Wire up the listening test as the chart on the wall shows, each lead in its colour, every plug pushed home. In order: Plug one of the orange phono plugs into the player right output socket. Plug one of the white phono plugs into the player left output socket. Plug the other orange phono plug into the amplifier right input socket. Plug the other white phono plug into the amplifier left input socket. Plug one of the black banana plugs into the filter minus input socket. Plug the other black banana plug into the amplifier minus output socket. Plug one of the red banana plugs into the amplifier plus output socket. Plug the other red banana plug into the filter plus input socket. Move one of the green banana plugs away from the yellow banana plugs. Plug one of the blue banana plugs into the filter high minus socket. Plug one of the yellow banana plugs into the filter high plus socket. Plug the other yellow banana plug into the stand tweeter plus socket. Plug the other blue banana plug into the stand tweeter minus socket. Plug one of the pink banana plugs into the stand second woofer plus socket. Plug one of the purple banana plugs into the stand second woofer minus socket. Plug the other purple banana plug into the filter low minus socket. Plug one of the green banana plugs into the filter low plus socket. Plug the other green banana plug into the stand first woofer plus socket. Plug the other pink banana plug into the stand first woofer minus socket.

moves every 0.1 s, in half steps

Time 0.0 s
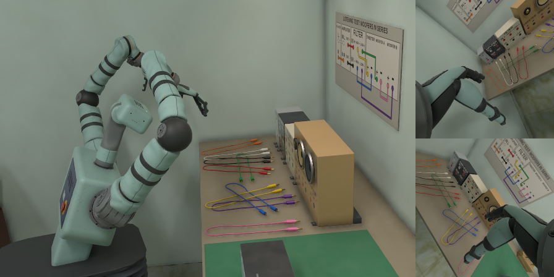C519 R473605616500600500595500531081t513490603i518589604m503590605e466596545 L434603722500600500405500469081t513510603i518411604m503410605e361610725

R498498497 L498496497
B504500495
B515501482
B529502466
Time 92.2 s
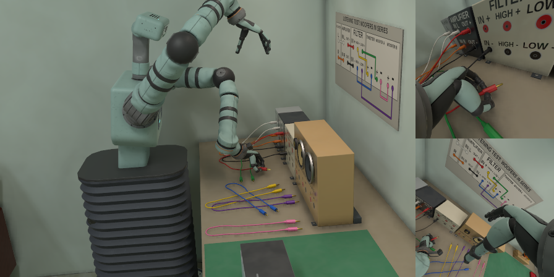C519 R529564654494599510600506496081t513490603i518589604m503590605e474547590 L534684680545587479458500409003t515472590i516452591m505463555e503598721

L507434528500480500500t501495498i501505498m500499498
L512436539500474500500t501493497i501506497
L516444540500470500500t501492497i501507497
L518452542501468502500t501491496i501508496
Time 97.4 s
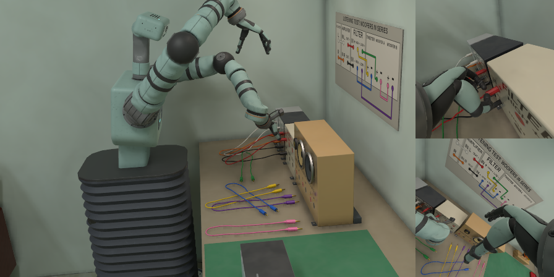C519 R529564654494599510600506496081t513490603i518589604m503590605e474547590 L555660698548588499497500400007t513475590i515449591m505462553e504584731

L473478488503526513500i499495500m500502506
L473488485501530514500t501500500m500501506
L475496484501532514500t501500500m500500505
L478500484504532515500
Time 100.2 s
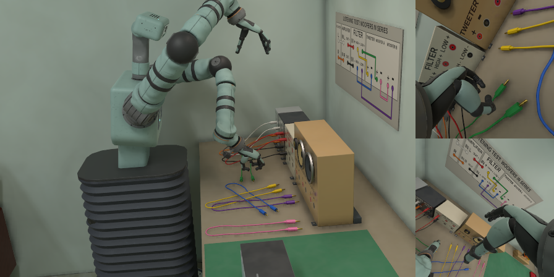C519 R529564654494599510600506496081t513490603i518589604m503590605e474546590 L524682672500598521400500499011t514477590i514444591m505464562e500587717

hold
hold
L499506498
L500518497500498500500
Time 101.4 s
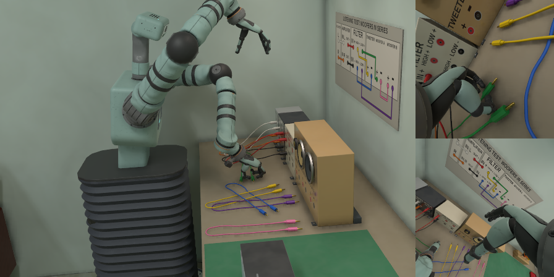C519 R529564654494599510600506496081t513490603i518589604m503590605e474546590 L525690671499598521400500497011t514477590i514444591m505464562e500594714

Lt501495500i501504500
hold
Li500504500
Lt500498500i500504500
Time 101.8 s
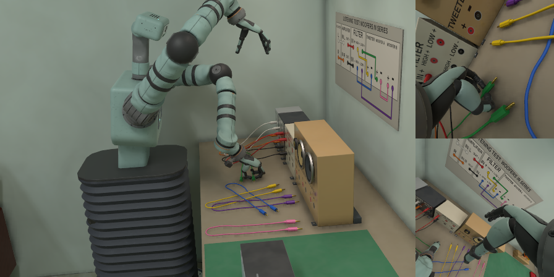C519 R529564654494599510600506496081t513490603i518589604m503590605e474546590 L525690671499598521400500497005t515473590i515448591m505464562e500594714

Li500504500
Lt500499500i501504500
Lt500502500i500500501
Lt500497498i500503498m500500499
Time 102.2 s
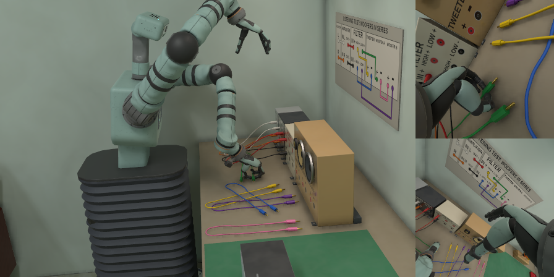C519 R529564654494599510600506496081t513490603i518589604m503590605e474546590 L525690671499598521400500497004t515473591i515450591m506464562e500594714

Lt501492496i501507496m500500497
Lt501489494i502510494
L498498501m500500497
Lt501489495i502510495m500500497
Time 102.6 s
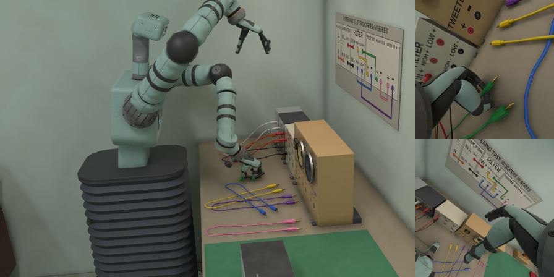C519 R529564654494599510600506496081t513490603i518589604m503590605e474546590 L525690671499598521400500497001t515471589i515452590m506464559e500594714

Lt501490496
Lm500500497
L497490502i502511495
L495476504
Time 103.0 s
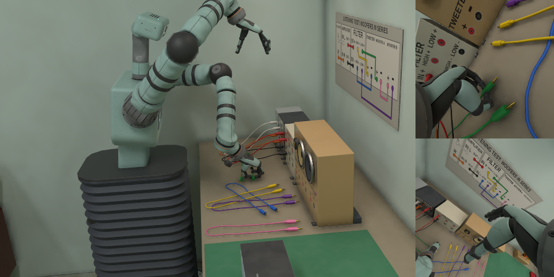C519 R529564654494599510600506496081t513490603i518589604m503590605e474546590 L524689671499598521400500497000t515471589i516452591m506464556e500593714

L489456506500502500500m500500498
L479436509500504500500
L463426514500508500500e497436522
L442424523500512500500i501511493m500499498e495432529
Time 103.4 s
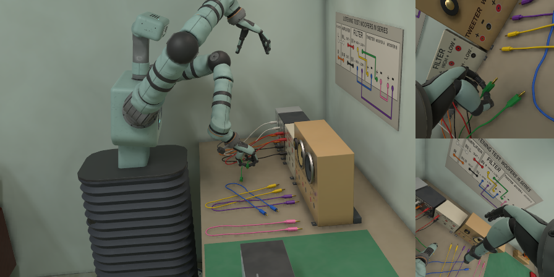C519 R529564654494599510600506496081t513490603i518589604m503590605e474547590 L518676674501598520400500502000t515471589i516452592m506464554e500582718

L424442529500516500500
L412474533501520502500
L410512535501520502500
L421546532501518502500
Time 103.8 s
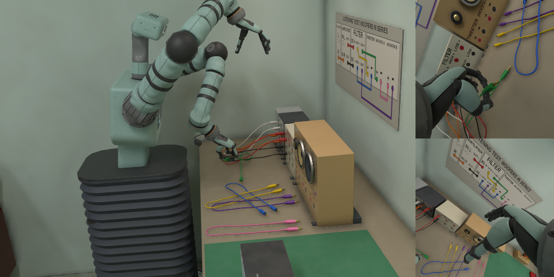C519 R529564654494599510600506496081t513490603i518589604m503590605e474546590 L502672680504598520401501515000t514470589i520453591m506463553e498573719

L439564525501514502500
L458568518501508502500t504490496
L475558510500504500500e508560484
L487540505500502500500e510552500
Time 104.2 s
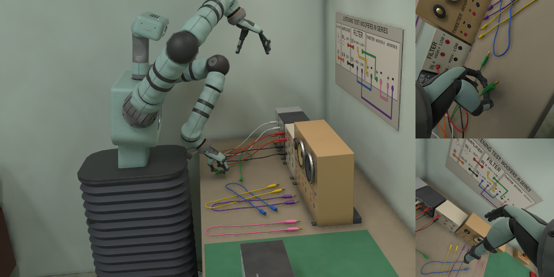C519 R529564654494599510600506496081t513490603i518589604m503590605e474547590 L492688683505598520403500523000t514471590i520453591m506463553e498585713

L494524502e506530501
L497508502
hold
hold
hold
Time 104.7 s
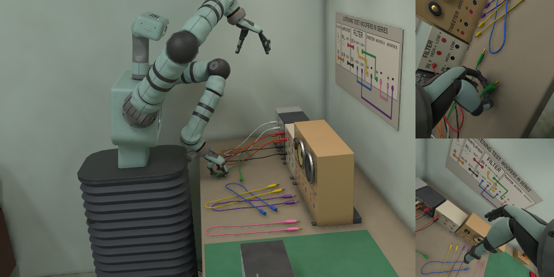C519 R529564654494599510600506496081t513490603i518589604m503590605e474547590 L492690684505598520403500523000t514471590i520453591m506463553e499589713

Lt502495498i498507496
L500498500t499500500i500501500
Lt500501500i500499500
L498496501t500501500i501498500
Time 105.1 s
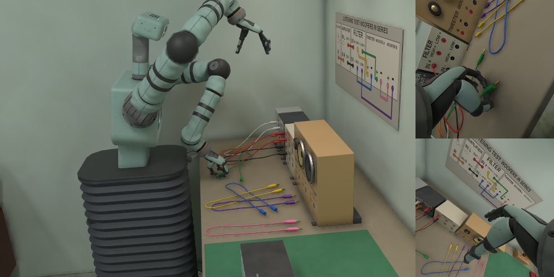C519 R529564654494599510600506496081t513490603i518589604m503590605e474547590 L492690683505598520403500523003t514472590i520452592m506463553e499589713

L497490502t501502500i501498500
L497480502t501503500i501497500
L498470504t500506501i499493500m500501504
L499464506t500504500i496494500m500501506
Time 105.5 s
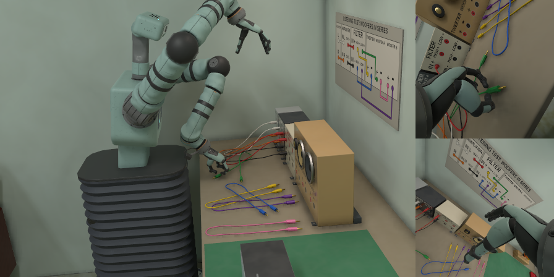C519 R529564654494599510600506496081t513490603i518589604m503590605e474547590 L492686684505598520403500523008t515475590i520448592m506463553e499585714

L499468506i495496500m500501507
L499480506m500500505
L501488504m500500504
Li499500500
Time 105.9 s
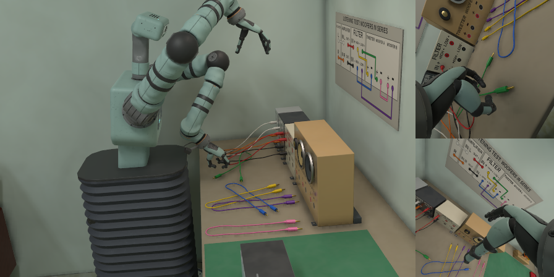C519 R529564654494599510600506496081t513490603i518589604m503590605e474547590 L492682684505598520403500523012t514478590i516444592m506464560e499581715

Li499500500
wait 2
Ri499500500m500494500
Ri497500500m500472495
Ri496500500m501453477
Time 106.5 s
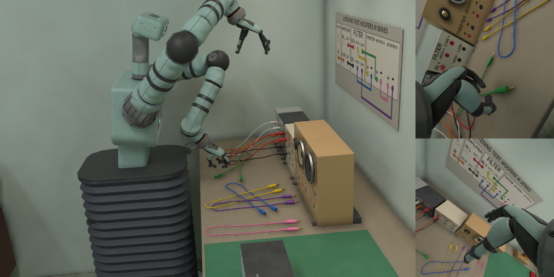C519 R529564654494599510600506496081t513490603i517589604m503581605e474547590 L492682685505598520403500523012t514478590i515444592m506464562e499581715

Ri496500500m502456463
Rm502474466
hold
Rm500498493
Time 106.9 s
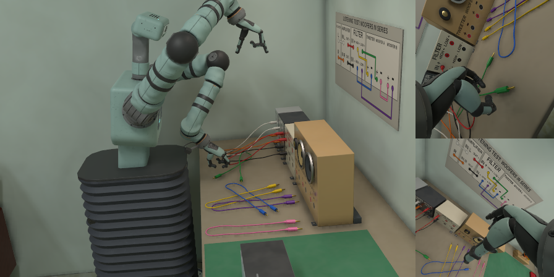C519 R529564654494599510600506496061t513490603i513588604m505538570e474547590 L492682685505598520403500523012t514478590i515444592m506464562e499581715

Rm500499495
R497498502t500502501i500497501 L497496502
R497504500500504500500t500508501i500492499 L497486502
R496512495502510499500t500511498i500488493 L497470505500498500500
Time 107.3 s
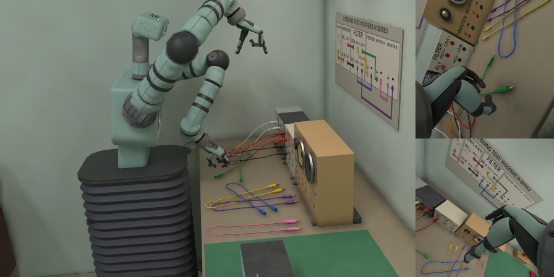C519 R529564654494599510600506495057t513491604i513584605m505536563e474547590 L492681685505598520403500523012t514478590i515444592m506464562e498580716

R495522491503520498500t500512494i500488489 L496450511501492502500
R493532488504526499500i500490487 L494434515501488502500
R492542483504530499500i500490492 L493422521501484504500
R492546481504534499500t497498492i501490496 L494414525502478506500e493440556
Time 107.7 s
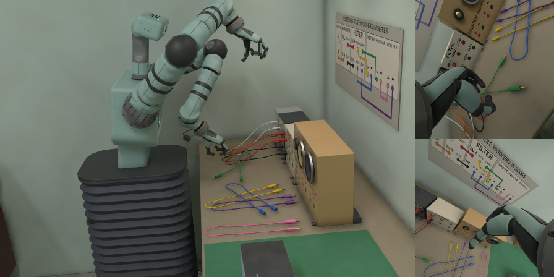C519 R528572651498599515597505477031t514509605i513568592m505536563e473549586 L491667688501598521401498515012t514478590i515444592m506464562e497569722

R491548482504536499500i501490499 L495410529505476506500e488440560
R491548482505536496500t499499488i501495500 L493410531503474508500
R492546481505536496500t499506492i500495500 L492410532503474508500
R492546481503536498500t500510494i500496500 L492410532503474508500
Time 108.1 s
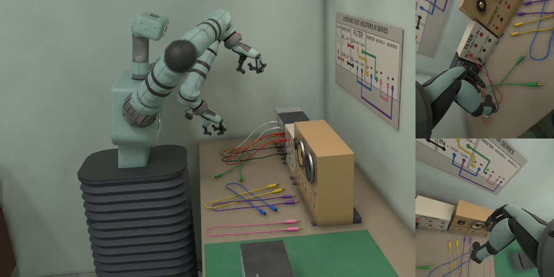C519 R527583646505598518587505451027t513508594i514559591m505536563e472552583 L490647694492597522400493495012t514478590i515444592m506464562e493555736

R492548481503534498500t501510497 L491410530503474508500
R494548482502534496500t501506499 L492410529503474508500
R492548481502536496500 L494420528503476508500
R491548482503536495500t500502500 L494434525502480506500
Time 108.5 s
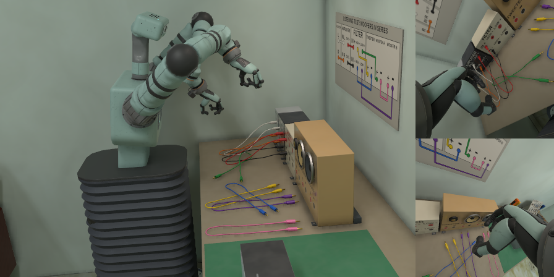C519 R526595641513597519570504429016t514518591i514556591m505536563e474554582 L488629700483596521404488477012t514478590i515444592m506464562e485545748

R492548481503536495500t500503500 L496452518501486504500
R492548481502536496500t500504500 L496468511501490504500
R494548482502536496500t500501499i500498499 L497482505
R492548483501536494500t501505498i501494498m500500498
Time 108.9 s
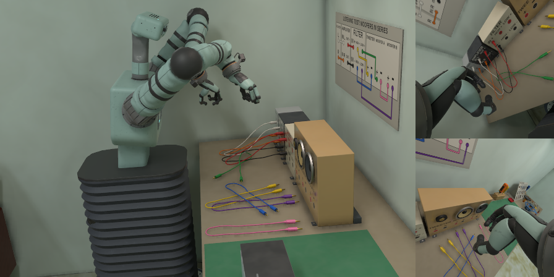C519 R525606637521596516548504412013t514521591i514556591m505536563e477557582 L487621703478596519406485469012t514478590i515444592m506464562e481542753

R492548481501536494500t500500499i500499500m500501500
R492548481501534494500t501504499i501497499m500500498
R491548482501534494500t500500501i499503501m500500501
R491548482499536496500
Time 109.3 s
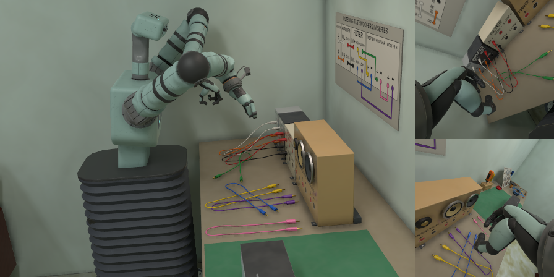C519 R524618632529595510523503403009t514524590i515553590m505536561e481561584 L488621703478596520406485469012t514478590i515444592m506464562e481542753

R492550483499536496500i499503501
R494550482499536493500
R494550482498536494500
R494550482499534496500
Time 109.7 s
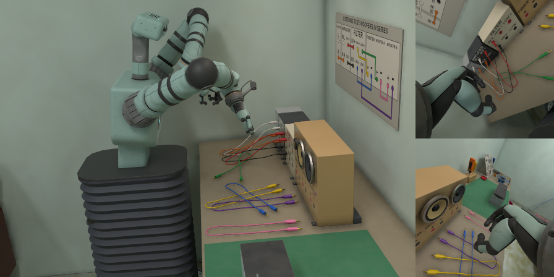C519 R524630627535594500495502400011t514523590i514556591m505536562e487566586 L488621703478596520406485469012t514478590i515444592m506464562e481542753

R492550483499534496500e524528512
R492550481498536494500e524524517
R494550482498536494500e523532510
R492550483498536494500
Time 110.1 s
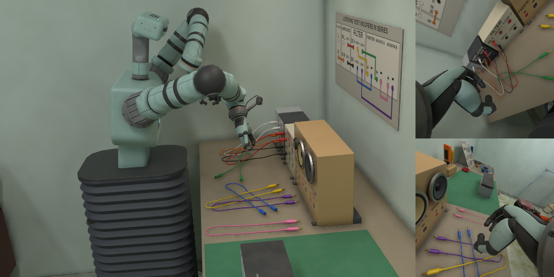C519 R523642622538592489468502405011t514523590i514556591m505536562e492573588 L488621703478596520406485469012t514478590i515444592m506464562e481542753

R492550483496534495500e521534511
R494550482496534495500e520532512
R495552481496536495500
R494554482496536495500
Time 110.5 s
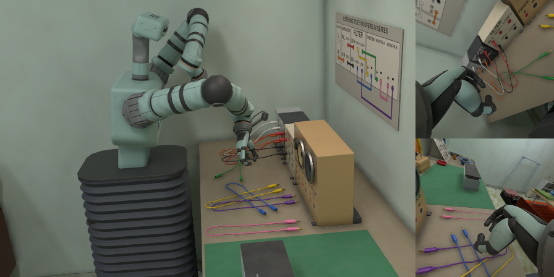C519 R522654618536590476443501418011t514523590i514556591m505536562e496581590 L488622703478596520406485469012t514478590i515444592m506464562e481542753

R494554482496534495500
R495554481496534495500
R496558482495536497500
R495560484495534497500
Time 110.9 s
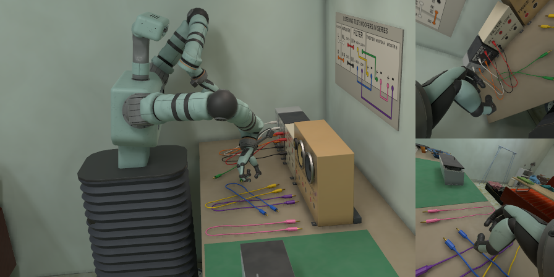C519 R521667613530588464423500437011t514523590i514556591m505536562e499593590 L487621703478596520406485469012t514478590i515444592m506464562e481542753

R493558485496530498500
R495554487496526498500
R497544492498516497500
R498530497500506497500
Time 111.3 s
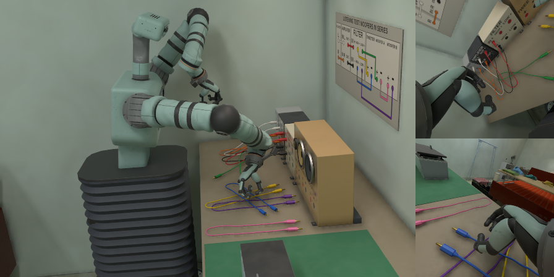C519 R520680610523586456412499453011t514523590i514556591m505536562e500603591 L488621703478596520406485469012t514478590i515444592m506464562e481542753

R497514500502502499500
hold
hold
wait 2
R500496503
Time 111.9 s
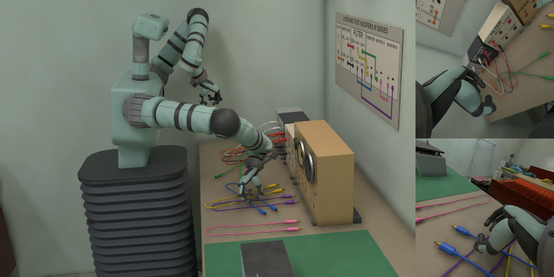C519 R520682609523587456411500454011t514523590i514556591m505536562e500605591 L488621703478596520406485469012t514478590i515444592m506464562e481542753

R499494506
hold
hold
hold
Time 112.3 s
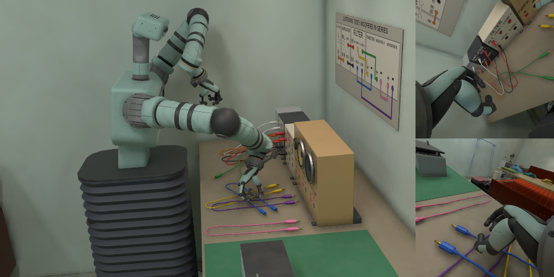C519 R520682610523587456411500453011t514523590i514556591m505536562e500605591 L488621703478596520406485469012t514478590i515444592m506464562e481542753

R503502490
R508508478
R513514472
R515518468
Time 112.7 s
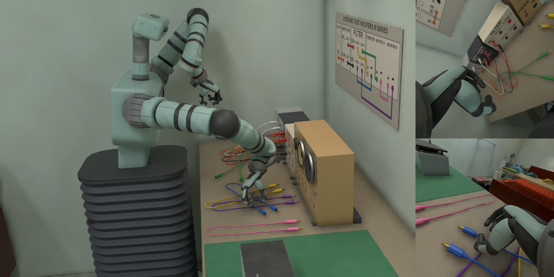C519 R523685605523587456411500454011t514523590i514556591m505536562e499606590 L488621703478596520406485469012t514478590i515444592m506464562e481542753

R512522476497500500500
R506522485
R502516493
R499510498
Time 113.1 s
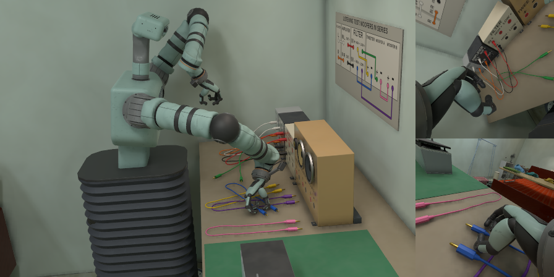C519 R524690601523586455411499454011t514523590i514556591m505536562e499609590 L488621703478596520406485469012t514478590i515444592m506464562e481542753

R498502501502500499500
R498498501
hold
hold
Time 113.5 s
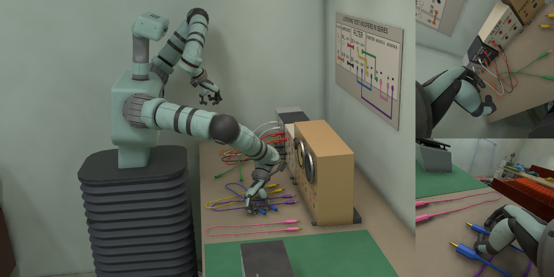C519 R524690602523586455411500454011t514523590i514556591m505536562e499610590 L487621703478596520406485469012t514478590i515444592m506464562e481542753

hold
hold
Rt500503500i500497500
Rt500505500i500495500
hold
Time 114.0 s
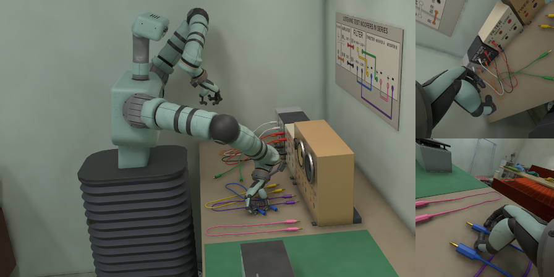C519 R524690602523586456411500454006t515526590i515553592m505536562e499610590 L488621703478596520406485469012t514478590i515444592m506464562e481542753

Ri501495500
Ri501495500
Ri501495500
Rt500499499i500498499
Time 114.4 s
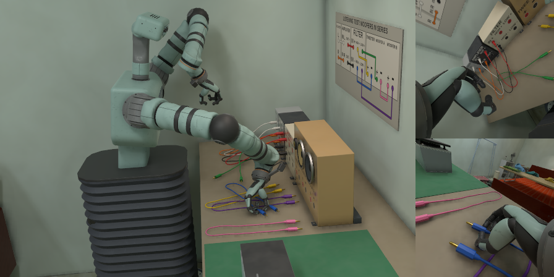C519 R524690602523586456411500454003t515527591i516549592m505536562e499610590 L488621703478596520406485469012t514478590i515444592m506464562e481542753

Rt501504498i501495497m500500498
Rt501507496i501493495m500500497
Rt500504498i500497498
Rt500505498i500496498m500500497
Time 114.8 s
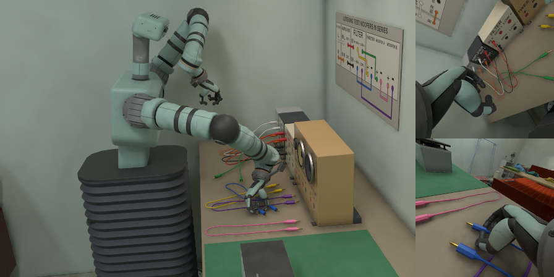C519 R524690601523586456411500454002t515528589i515548591m505536560e499610590 L488621703478596520406485469012t514478590i515444592m506464562e481542753

Ri501496499m500500497
hold
Ri501495498m500500497
R498494501
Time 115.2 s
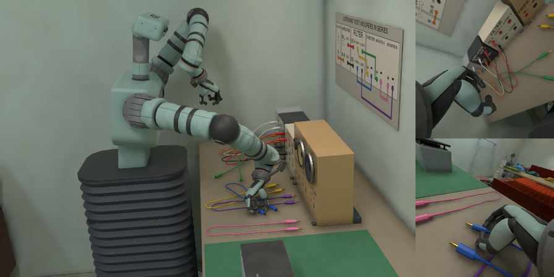C519 R524690602523586456411500454002t514528590i516548591m505536556e499610590 L488621703478596520406485469012t514478590i515444592m506464562e481542753

R499482498
R499466493500498500500m500500498
R502448480499494498500e488466479
R505430468500492497500
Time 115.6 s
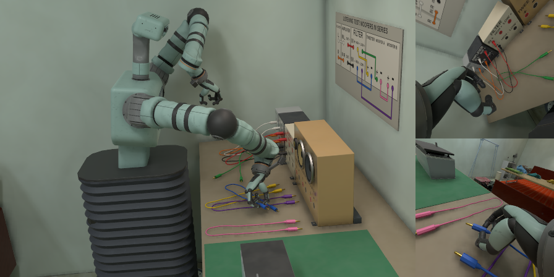C519 R525682598526586456413501451002t514528590i516548591m505536554e497605587 L488621703478596520406485469012t514478590i515444592m506464562e481542753

R512418457502486496500t501506498i501494497m500501499
R517412454503480495500
R519412460505474493500t501507498i501493497m500501499
R522416473505470491500t501508497i501492496
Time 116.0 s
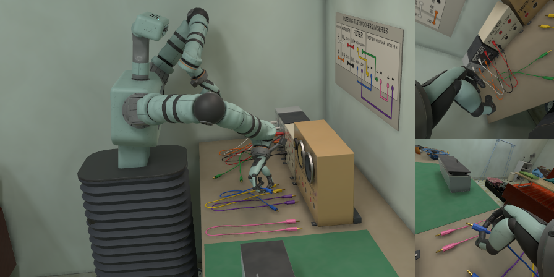C519 R530663589537586465423507437002t515528590i515548591m505537553e489589578 L488621703478596520406485469012t514478590i515444592m506464562e481542753

R522430493505468491500t501507497i501493497
R521444514508466491500t501505498i501495498
R518460536509466493500
R518474555509466493500i501495497
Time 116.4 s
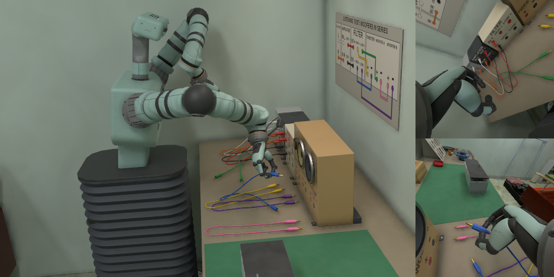C519 R535653593548586480440516422002t515528590i515548592m505537553e483582574 L487621703478596520406485469012t514478590i515444592m506464562e481542753

R517488570509466493500
R517496586511466494500
R514506596509468495500t501506498i501494497
R510514601509470495500t501507497i501493496
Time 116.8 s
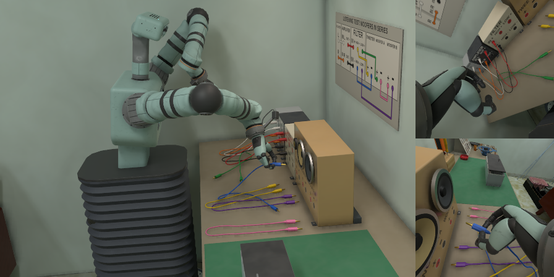C519 R539653611554584499462524410002t515528590i515548592m505537553e488582578 L488621703478596520406485469012t514478590i515444592m506464562e481542753

R509518602510474497500t501508496i501492495
R508522601509478498500t501509496i502491495
R508526601509478498500t501511495i502490494
R509528599509480498500t502512494i503489493
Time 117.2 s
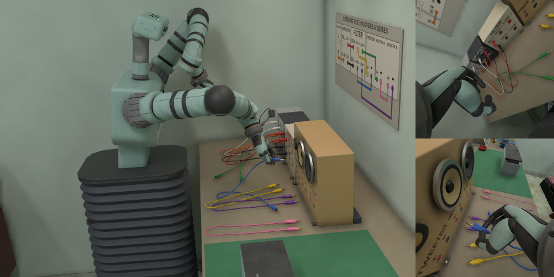C519 R542659637554583516482531407001t515529590i515548591m505537553e497587589 L488621703478596520406485469012t514478590i515444592m506464562e481542753

R506532599507482499500
R506534599506484498500
R508534598506486498500
R510536597507486499500e528530577
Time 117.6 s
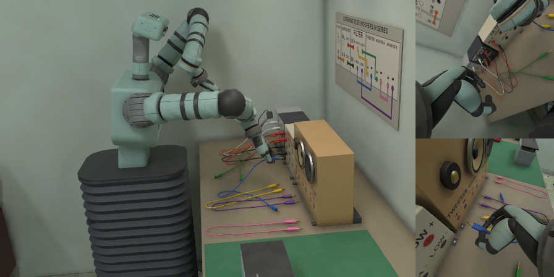C519 R544666656552581525492534406001t515529590i515548591m505537553e506594604 L488621703478596520406485469012t514478590i515444592m506464562e481542753

R511538595507486499500
R511538593504488499500
R513536581504490499500
R516532566504492499500e505522562
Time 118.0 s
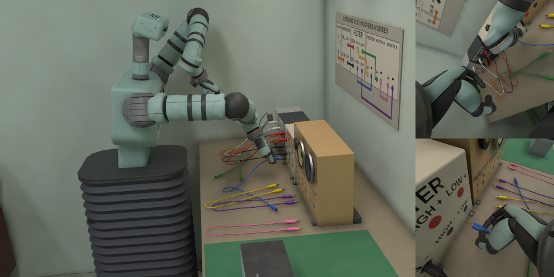C519 R547676679549581533501538407001t515529590i515548591m505537553e510602621 L488621703478596520406485469012t514478590i515444592m506464562e481542753

R516524543e503512549
R516514523502498499500
R509506508
Rt501509496i502491495
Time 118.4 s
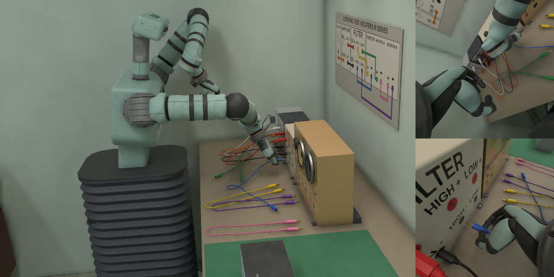C519 R550679684549580535502538408001t515529590i515548591m505537553e510604629 L488621703478596520406485469012t514478590i515444592m506464562e481542753

Rt500506498i501494497
Rt500504498i501495498
hold
Rt501505498
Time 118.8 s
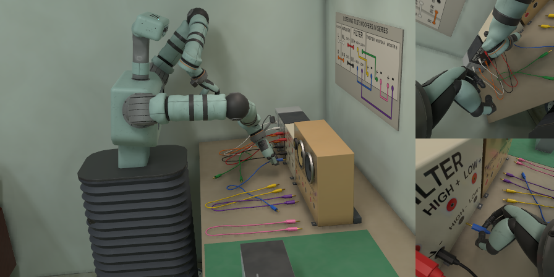C519 R550679684549580535503539408002t515528590i515548592m505537553e510604629 L488621703478596520406485469012t514478590i515444592m506464562e481542753

hold
hold
hold
R503498498
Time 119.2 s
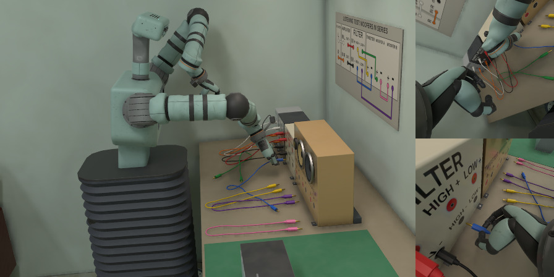C519 R550679683549580535503539408002t515528590i516548592m505537553e510604628 L488621703478596520406485469012t514478590i515444592m506464562e481542753

R508496497
R508496497
R507496499
R506498501
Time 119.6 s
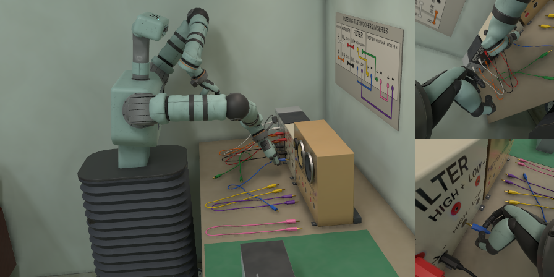C519 R552679683549580535502539408002t515528590i516548592m505537553e510604628 L488621703478596520406485469012t514478590i515444592m506464562e481542753

R506498501
R504496499
R503496500
R505496503500506500500
